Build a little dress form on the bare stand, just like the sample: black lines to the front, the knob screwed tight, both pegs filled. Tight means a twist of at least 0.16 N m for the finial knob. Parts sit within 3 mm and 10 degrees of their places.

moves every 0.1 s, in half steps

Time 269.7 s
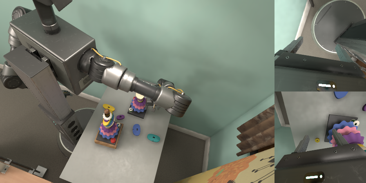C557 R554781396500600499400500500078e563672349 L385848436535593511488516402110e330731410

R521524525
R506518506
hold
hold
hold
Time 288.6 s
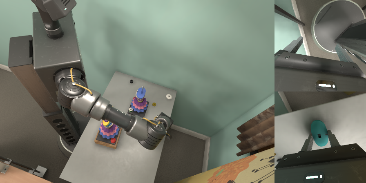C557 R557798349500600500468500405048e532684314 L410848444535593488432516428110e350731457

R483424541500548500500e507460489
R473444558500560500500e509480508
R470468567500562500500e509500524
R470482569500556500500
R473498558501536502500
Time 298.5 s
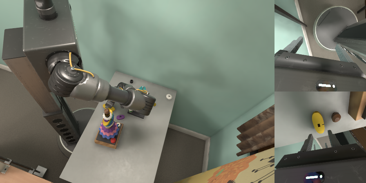C557 R473790404469594513462500408050e525688354 L410825445535593488432516428110e350708457

hold
hold
hold
hold
hold
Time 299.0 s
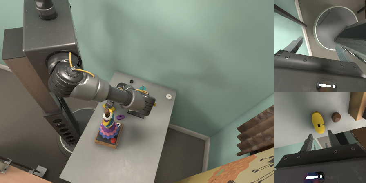C557 R473791404469594513462500408050e525688354 L410825445535593488432516428110e350708457

R500510500
R500524500e486522489
R499544502501500502500e473538487
R497554503
R499550502
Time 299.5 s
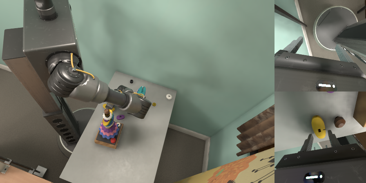C557 R473800404468594513462500408050e520694353 L410825444535593488432516428110e350708457

R499536502
R500518500
R500508500
hold
hold
hold
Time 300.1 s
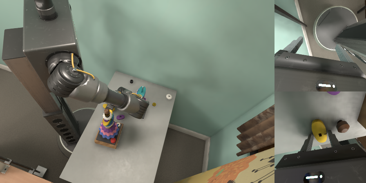C557 R473803405468594513462500408050e518697354 L410825444535593488432516428110e350708457

R500500500500500500488
hold
hold
R500500500500500500496
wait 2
R500486500
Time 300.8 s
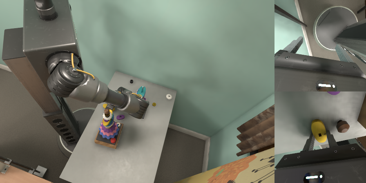C557 R473803405468594513462500408040e518697354 L410825444535593488432516428110e350708457

R500466500
R502434499500502500500
R504408501500506500500
R514386504500518500500e546440474
R523374508500532500500e547432469
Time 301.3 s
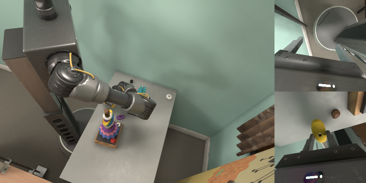C557 R474783405470594516454501411040e525689350 L410825444535593488432516428110e350708457

R532376509501548502500e543432462
R537382512501558502500
R545392512501564502500
R551396512498564501500
R560398513498566501500
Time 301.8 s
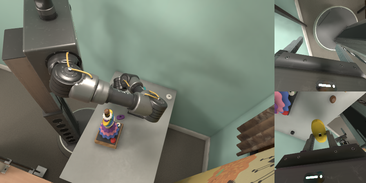C557 R485755408481594529417500444040e534673341 L410825444535593488432516428110e350708457

R567402516500566500500
R573408514500566500500e527418494
R577410513501564502500e523408501
R580412510501564502500
R586416508500564500500
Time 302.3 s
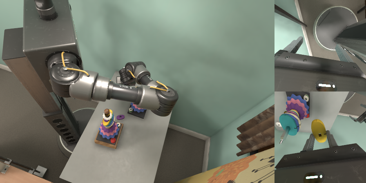C557 R502734410497594535400500491040e540652339 L410825444535593488432516428110e350708457

R594420501498562501500
R601426495498556501500
R602458486500540500500
R592494481500522500500
R570518483
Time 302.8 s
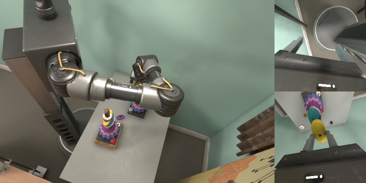C557 R527721408510594533405499532040e541638332 L410825445535593488432516428110e350708457

R546520493
R521514500
hold
hold
hold
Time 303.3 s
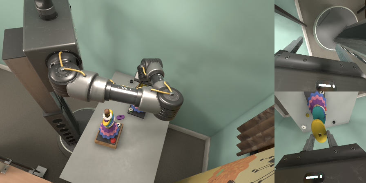C557 R531724408510594533405500532040e541640329 L410825445535593488432516428110e350708457

hold
hold
hold
hold
hold
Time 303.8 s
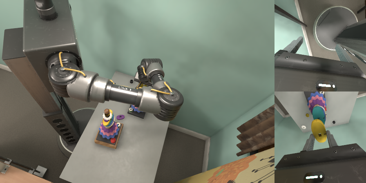C557 R531724408510594533405499532040e541640329 L410825445535593488432516428110e350708457

hold
R500502500
R498506501e501496504
R498512501499500498500
R498512501
R498512501
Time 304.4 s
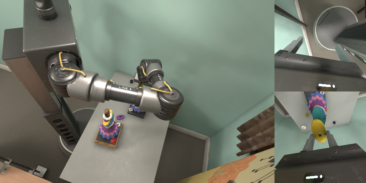C557 R531726408511594533405500532040e541641330 L410825444535593488432516428110e350708457

R500512500
R500512500
R500512500
R500512500
R500512500
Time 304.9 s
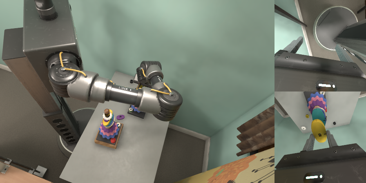C557 R531729408511594533405500532040e540643330 L410825444535593488432516428110e350708457

R500512500
R500512500
R500514500
R500510500
hold
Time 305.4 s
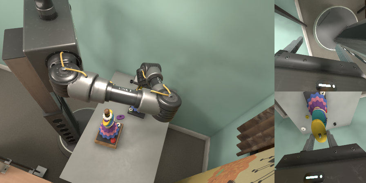C557 R531732408511594532405500532040e540646330 L410825444535593488432516428110e350708457

R500500500
hold
hold
R500514500
R500528500
R500548500
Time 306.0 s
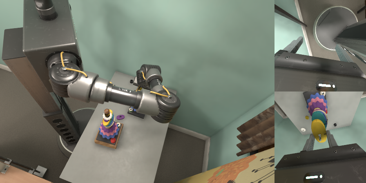C557 R531736408511594532405500532040e540648330 L410825444535593488432516428110e350708457

R500554500
R500546500
R500528500500500500514
R500510500500500500513
hold
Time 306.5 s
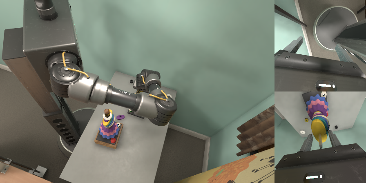C557 R531744408511594532405500532053e539655330 L410825444535593488432516428110e350708457

hold
R500500500
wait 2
R499486496
R495468491
R488438481500498500500e507450481
R476422469500492500500e506436471
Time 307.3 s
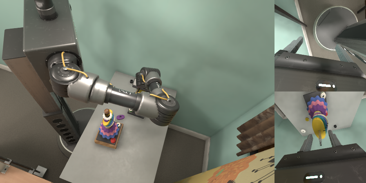C557 R530735405511594533405500531053e539650328 L410825444535593488432516428110e350708457

R453436462498466501500
R435468457494436502503
R437502464492420500500
R450522471492416500506
R460536478491414498500e502510514
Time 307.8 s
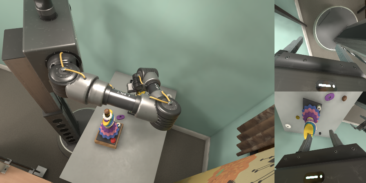C557 R516732397493595529403501475059e539645322 L410825444535593488432516428110e350708457

R465538481491414498504e505508525
R470540484493414496500e507510538
R470542482492416494503e507516544
R474542483494416493500e506518548
R476544482496416493504e505516551
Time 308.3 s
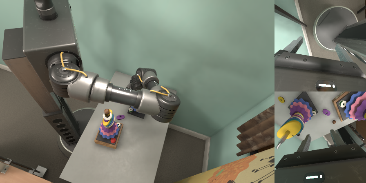C557 R509741393482597514439500421066e540648330 L410825444535593488432516428110e350708457

R481544485496416493500
R481544487498416492504
R484544488498416492500
R484546488500416492503
R484546488502414491500
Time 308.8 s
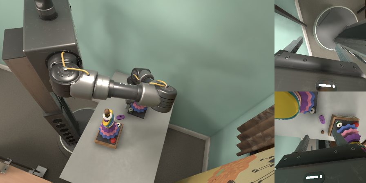C557 R505754389484599498514500401077e540653343 L410825445535593488432516428110e350708457

R486546488502414491500e495522547
R488548489503414491500e492524544
R489548493504416493503e492526536
R488546493507416494500e487544512
R488546495507416494500e486550502
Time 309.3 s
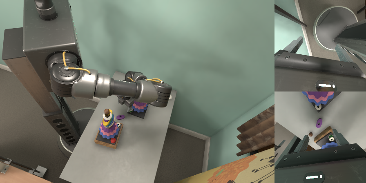C557 R502765387494600494577500436080e538661352 L410825445535593488432516428110e350708457

R489548493507416494500e481560485
R492550494507416496500e480554483
R490554495508414498500e480552475
R489558497508416500500e479552471
R486570496508428500500e471560467
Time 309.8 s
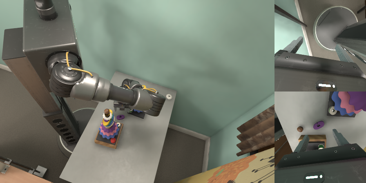C557 R499779386500600498600501503080e533674348 L410825445535593488432516428110e350708457

R486578494506444500500e466566464
R490570495504466499500e469556474
R495548497
R498524501
hold
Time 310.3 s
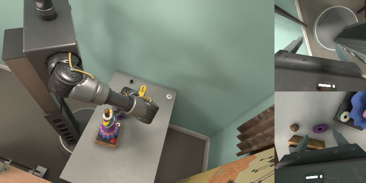C557 R497792385500600500597500523080e527685343 L410825444535593488432516428110e350708457

hold
hold
hold
hold
hold
R500510500
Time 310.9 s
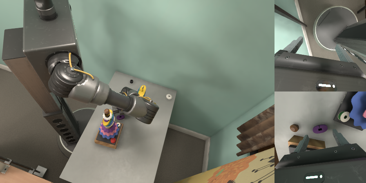C557 R497792385500600500597500523080e527685343 L410825444535593488432516428110e350708457

R500524500
R498544499501498502500
R498554499
R499550498
R500534500
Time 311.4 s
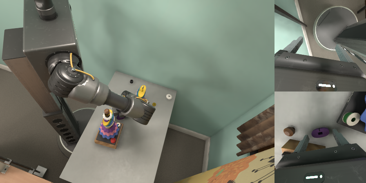C557 R497801385499600500597501523080e523691344 L410825444535593488432516428110e350708457

R501518502
hold
R500502500
hold
R500500500500500500479
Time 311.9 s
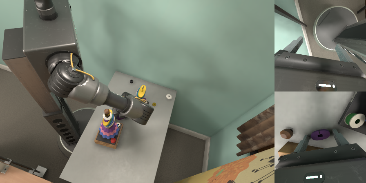C557 R497804385499600500597500523080e522692344 L410825444535593488432516428110e350708457

R500500500
hold
hold
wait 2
R500486500500500500497
R500470500
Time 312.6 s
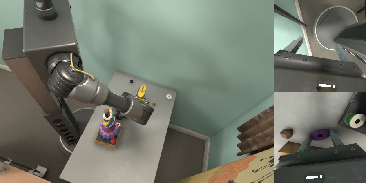C557 R497803385499600500597501523061e523692344 L410825444535593488432516428110e350708457

R502440501
R502416499500498500500
R505390503500488500500
R507378504500476500500
R511370509498464501500
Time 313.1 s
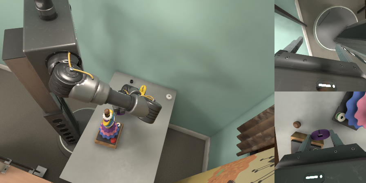C557 R498782385500600501595500530061e531679342 L410825444535593488432516428110e350708457

R515370510498454501500e545398533
R521372515498446501500
R525374515498444501500
R531376520498446501500
R538376524500446500500
